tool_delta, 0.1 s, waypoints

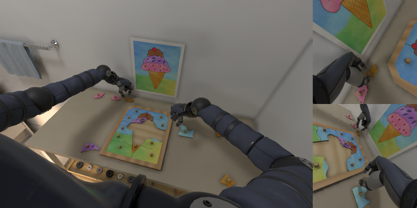R 115 583 498, -1 100 3, -46 -3 89, 11, tips 15 28 125, 15 66 126, 7 44 74, -10 40 66, -22 40 59. L -160 608 725, 0 100 1, -70 0 -71, 12, tips 15 -28 124, 15 -66 126, 6 -43 74, -10 -40 66, -21 -40 59. Base. Camera 656, 2 68 73, 100 -4 0

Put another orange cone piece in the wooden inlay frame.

R491492500501500525499t500500499i500500500m500500500r500500500l501500499 L500500499500500500501t500500500i500500500m500500500r500500500l500500500 B500500500
